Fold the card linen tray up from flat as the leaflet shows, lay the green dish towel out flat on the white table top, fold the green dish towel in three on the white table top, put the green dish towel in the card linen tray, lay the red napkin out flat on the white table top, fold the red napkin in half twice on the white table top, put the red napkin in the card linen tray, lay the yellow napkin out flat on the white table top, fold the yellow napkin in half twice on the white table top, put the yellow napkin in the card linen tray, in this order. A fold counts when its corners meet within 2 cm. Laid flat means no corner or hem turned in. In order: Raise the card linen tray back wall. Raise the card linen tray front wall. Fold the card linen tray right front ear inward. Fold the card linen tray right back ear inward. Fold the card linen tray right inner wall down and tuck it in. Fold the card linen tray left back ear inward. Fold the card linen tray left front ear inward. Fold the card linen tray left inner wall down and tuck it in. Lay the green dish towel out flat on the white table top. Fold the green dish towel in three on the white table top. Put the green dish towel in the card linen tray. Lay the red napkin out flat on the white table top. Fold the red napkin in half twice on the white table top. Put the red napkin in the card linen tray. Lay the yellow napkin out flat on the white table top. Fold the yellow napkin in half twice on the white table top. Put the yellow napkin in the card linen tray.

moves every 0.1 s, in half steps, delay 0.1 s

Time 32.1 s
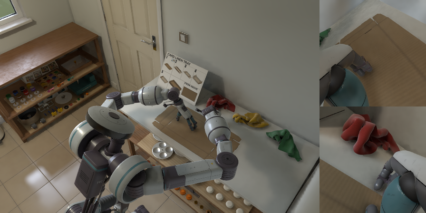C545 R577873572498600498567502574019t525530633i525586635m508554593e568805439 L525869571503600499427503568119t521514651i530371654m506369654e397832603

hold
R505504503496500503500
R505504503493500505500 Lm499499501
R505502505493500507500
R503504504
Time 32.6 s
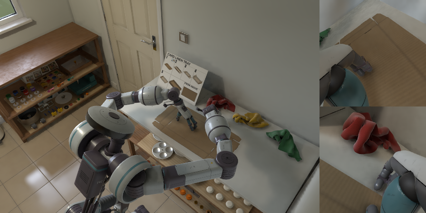C545 R577873572496600495567506574019t524530633i525586635m508554593e567805440 L525869571503600499427503568119t522514651i530371654m506369654e397832603

Lm499499502
hold
hold
hold
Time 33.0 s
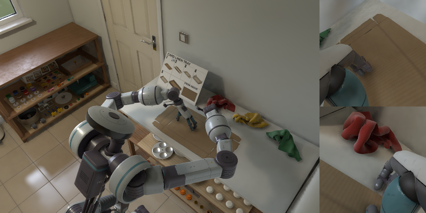C545 R577873573495600495567507574019t524530633i525586635m508554593e567805441 L525868571504600499427503568119t522514651i530371654m506370655e397832603

hold
R505508503
R505508505
hold
R503508504498500500500
Lm499498500
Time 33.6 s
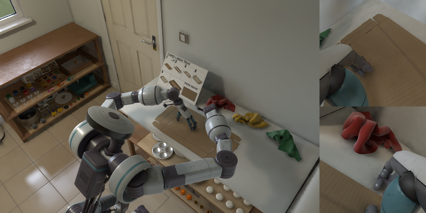C545 R577873573495600495567507574019t524530633i525585634m508554593e567805441 L525868571504600499427503568119t522514651i530371654m506370655e397832603

hold
Ri499502501
hold
Ri499502502 Lt502495501
hold
R502506500i499502502
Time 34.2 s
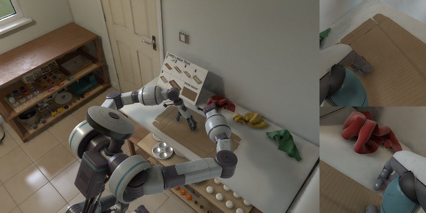C545 R577873573495600494567508574019t524530633i525585635m508554593e567805441 L525869571503600499427503568119t522513651i530371654m506369654e397832603

R502508498i499503502
Lm499499501
R502510498
R500508498
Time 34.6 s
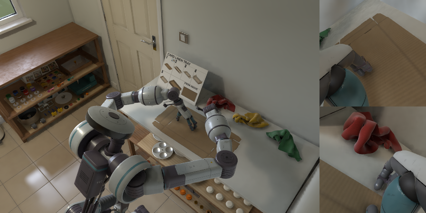C545 R577873573495600495567507574020t524530633i525587636m508554593e567805441 L525869571503600499427503568119t522513651i530371654m506369654e397832603

hold
R502510498 Lm499500501
R501510496i500499500
R499508496
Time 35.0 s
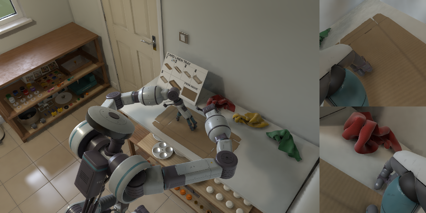C545 R577873572495600495567507574020t524530633i525588636m508554593e567805440 L525869571503600499427503568119t522514651i530371654m506369654e397832603

Ri500498499
R500508498
hold
R502506498i500499500
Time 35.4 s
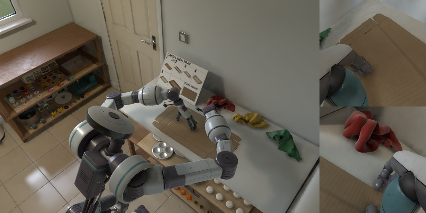C545 R576873571495600494567508574020t524530633i525587635m508554593e568805440 L525869571503600499427503568119t522514651i530371654m506369654e397832603

R502508498 Lm499500502
R500508498
hold
Ri500497500
hold
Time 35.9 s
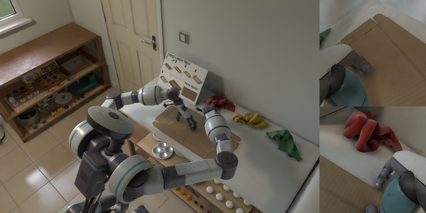C545 R576873571495600495567507574021t524530633i525588635m508554593e568805439 L525868571504600499427503568119t522514651i530371654m506370655e397832603

Ri501496499
Ri501495499 Lm498499501
hold
Lm498499500
Ri500494499
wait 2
Ri501494499
Ri501493499
Lt501495501
Ri501493498 Lm499500501
hold
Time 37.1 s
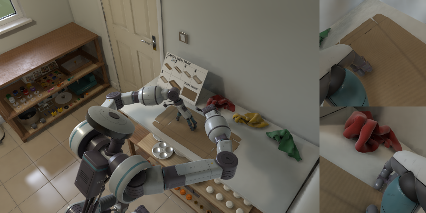C545 R576873571495600495567507574020t524530633i525587636m508554593e568805439 L525869571503600499427503568119t522514651i530371654m506369654e397832603

Ri501493498
hold
Ri501493498
hold
hold
hold
Ri501492497
hold
hold
Lm498500502
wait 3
Ri501492498
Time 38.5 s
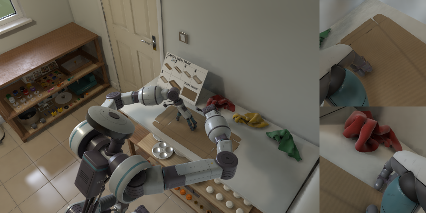C545 R576873571495600494567508574020t524530633i525586635m508554593e568805440 L525868571503600499427503568119t522514651i530371654m506370655e397832603

Lm498500501
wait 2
R497506496
R497506494
R497504494i501491497
R498504498 Lm498500500
R498502500
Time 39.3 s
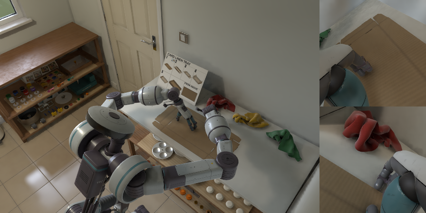C545 R576873571495600494567508574020t524530633i525587636m508554593e568805439 L525868570503600499427503568119t522514651i530371654m506370655e397832603

R496500501
R496498499 Lm497500501
R496498499
Lt501495501
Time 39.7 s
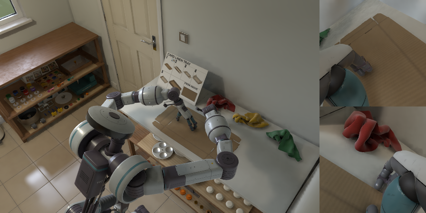C545 R576872570495600494567508574020t524530633i525587636m508554593e568804439 L525869570503600499427503568119t522514651i530371654m506369654e397832603

R498498500i502490495
hold
Ri502489495
hold
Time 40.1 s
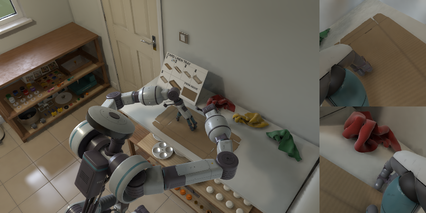C545 R576872570495600494567508574020t524530633i525587636m508554593e568804439 L525869570503600499427503568119t522514651i530371654m506369654e397832603

hold
Lm496501502
Ri502489495
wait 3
Ri502489494
Lt502495501
hold
Ri502489495
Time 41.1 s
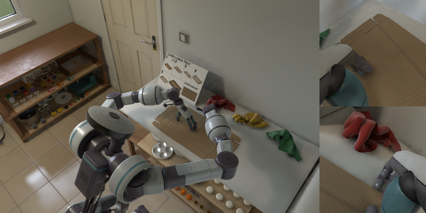C545 R576872570495600494567508574020t524530633i525586635m508554593e568804439 L525868570503600499427503569119t522514651i530371654m506369655e397832603

hold
Lm496501501
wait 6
Ri502489496
hold
hold
Ri502488496
hold
hold
hold
hold
Ri502489495 Lm495501501
hold
R496502499
R496498499
R494494499
R496490499
R500490498i499500500 Lm497502501
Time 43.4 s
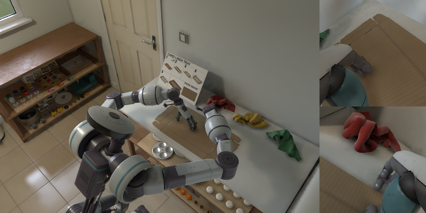C545 R575871570494600494567508574016t524530633i526580633m508554593e568804439 L525869570503600499428503569119t522514651i530371654m505369654e397832603

R504494499i498508503
R500496500i498509504
R500496500i499506502 Lt503495501
R500496500 Lm498502501
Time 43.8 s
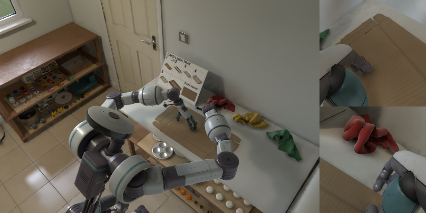C545 R575868569495600494567508574018t524530633i526583634m508554593e568803438 L525869570503600499427503569119t522514651i530371654m505369654e397832603

R500496500 Lm498503501
R500496500
R500494500 Lm498503501
R500496498
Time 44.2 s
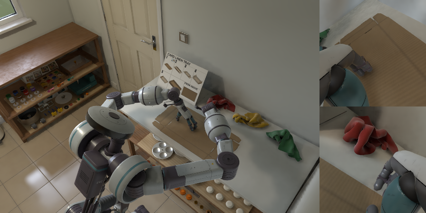C545 R574867569495600494567508574019t524530633i525585635m508554593e568802437 L525869570503600499427503569119t522514651i530371654m505369654e397832603

R500496498 Lm499503502
R499496496 Lm499504502
R500496498
R500498498
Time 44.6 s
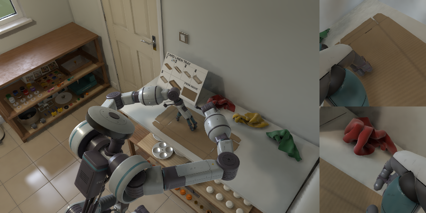C545 R573865568495600494567508574019t524530633i525585635m508554593e568802436 L525869570503600499427503569119t522514650i530371654m506369654e397832603

R500498498e501490496
R497496496
R497496496
R499500496 Lm498505502
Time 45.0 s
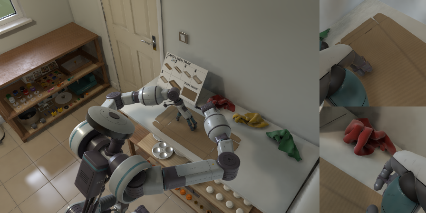C545 R572863567495600494567508574019t524530633i525585635m508554593e569800435 L525869570503600499427503568119t522514650i530371654m506369654e397832603

hold
R502504502 Lt503495501
hold
hold
Lm499505502
hold
Lm499506502
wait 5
Lm498506502
hold
hold
Lm498507502
hold
hold
Lm498507501
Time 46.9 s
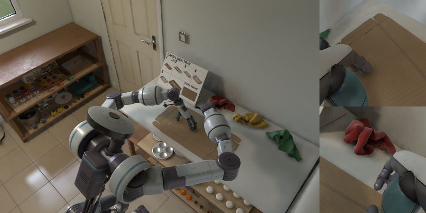C545 R572863566495600494567508574019t524530633i525585635m508554593e569800435 L525869570503600499427503569119t522514650i530371654m506369655e397832603

hold
hold
hold
hold
Lm499507502
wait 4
Lm499507503
hold
Lm498508503
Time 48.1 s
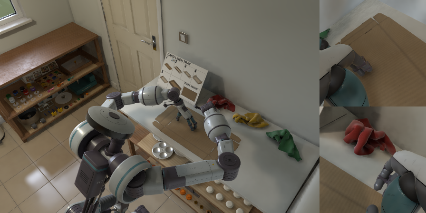C545 R572863566495600494567508574019t524530633i525585635m508554593e569800435 L525869570503600499427503568119t522514650i530371654m506369654e397832603

hold
hold
hold
Lm499507501
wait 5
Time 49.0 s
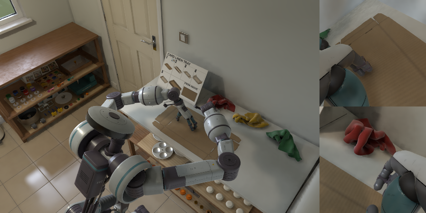C545 R572863566495600494567508574019t524530633i525585635m508554593e569800435 L525869570503600499427503569119t522514650i530371654m506369654e397832603

Lt502495501
Lm498508502
hold
hold
L500532502
L500536502
L500540502
L500542502
Lt502494501
hold
L500544502
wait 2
Lm499508503
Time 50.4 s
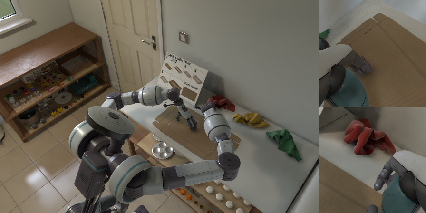C545 R572862566495600494567508574019t524530633i525585635m508554593e569800435 L525869570504600499427503568119t522515650i530371654m506370654e397832603

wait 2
R508510513
R510514523500502500500
R510518529
R512518528
R510522529
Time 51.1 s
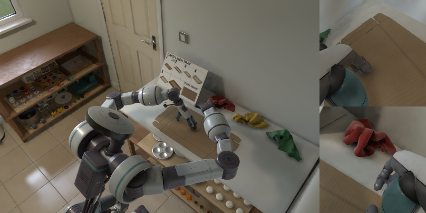C545 R572864569495600494568508573019t524530633i525585635m508554593e568801438 L525869570504600499427503568119t522515650i530371654m506370655e397832603

R510526527500502500500
R508530523
R507530517
R506530511e497506509 L500544502
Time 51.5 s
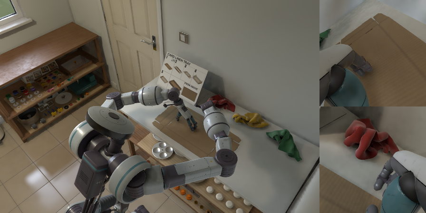C545 R574868574495600494568508573019t524530633i525585635m508554593e567803443 L525869570504600499427503568119t522515650i530371654m506370655e397832603

R505526509e499502506
R505518507
hold
hold
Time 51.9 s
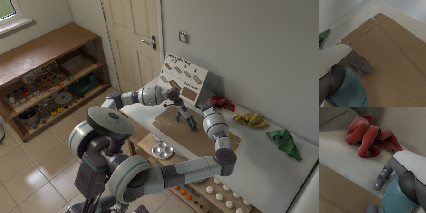C545 R574872575495600494568508573019t524530633i525585635m508554593e567804444 L525869570504600499427503568119t522515650i530371654m506370655e397832603

Lm499507502
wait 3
R505508505
hold
Lm498507502
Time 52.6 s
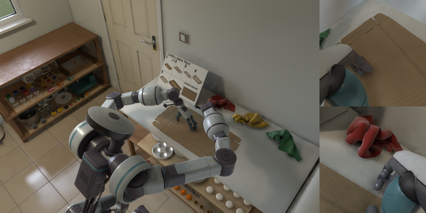C545 R574872575495600494568507573019t524530633i525585635m508554593e567804444 L525869570504600499427503568119t522515650i530371654m506370654e397832603

R503506504
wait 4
R505510503
R505514503
R505516503
hold
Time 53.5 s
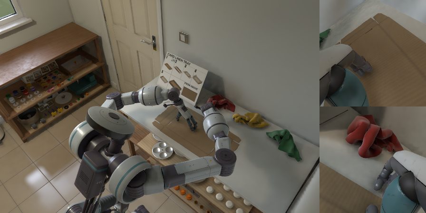C545 R574873575495600494568508573019t524530633i525585635m508554593e567805444 L525869570504600499427503568119t522515650i530371654m506370654e397832603

R503510504
Ri500501501
R505510503
hold
R505510503
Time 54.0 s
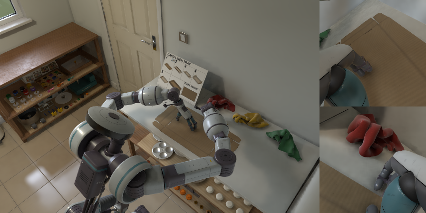C545 R574873575495600495568507573019t524530633i525585635m508554593e567805444 L525869570504600499427503568119t522515650i530371654m506370654e397832603

hold
Ri499502501
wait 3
R502510502i499502502 Lm499507503
Ri499503502
R502510500
R502510500
R502510500 L500544502499498506500
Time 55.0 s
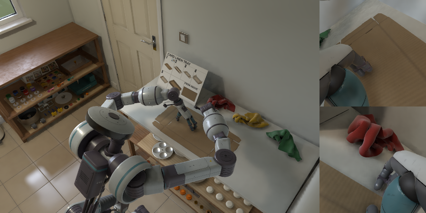C545 R574873575495600495568507573020t524530633i525587635m508554593e567805444 L525869570504600499427503568119t522514650i530371654m506370655e397832603

R502512500 Lm499508502
R502512500i500499500
R502510498
R502510498
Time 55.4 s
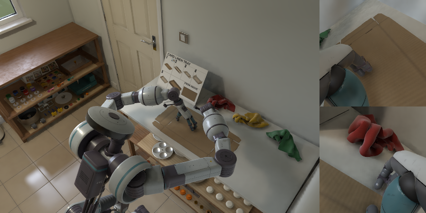C545 R573873575495600495568507573020t524530633i525588636m508554593e567805443 L525869570504600499427503568119t522514650i530371654m506370655e397832603

R502510498t501500500i500499500
R500510500i500499500
R500508500 Lm499508502
R502508500i500499500
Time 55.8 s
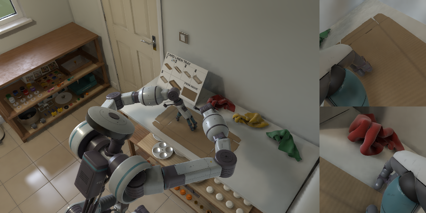C545 R572873574495600495568507573020t524530633i525587635m508554593e567805443 L525869570503600499427503568119t522515650i530371654m506370655e397832603

R502510498
hold
Ri500498500
Ri500497500
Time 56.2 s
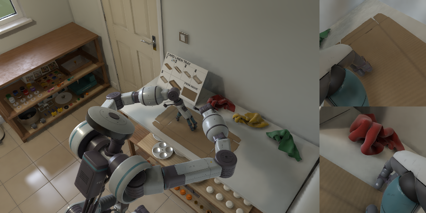C545 R572873574495600495568507573020t524530633i525588635m508554593e567805442 L525869570503600499427503568119t522514650i530371654m506370654e397832603

hold
Ri501496500
Lm500508502
hold
Ri500495499
hold
Lm499508502
Ri500495499
hold
hold
Ri501494499
Lm499508503
hold
hold
Ri500494498
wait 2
Ri501493498 Lm499509503
hold
